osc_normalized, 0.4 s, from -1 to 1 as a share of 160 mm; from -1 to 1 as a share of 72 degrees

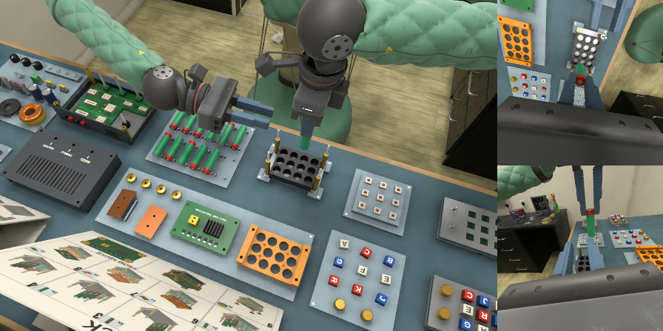R 719 80 154, -11 99 -10, 99 12 11, 24. L 736 169 190, 0 0 -100, -100 0 0, 17. Base. Camera 1134 222 698, -47 -21 -86, -38 93 -1

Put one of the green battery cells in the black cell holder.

[-0.024, -0.128, -0.025, -0.108, -0.109, 0.109, 0.57, 0.054, 0.129, -0.076, 0.000, 0.000, 0.000, 1.00, 0.000, 0.000, 0.000]
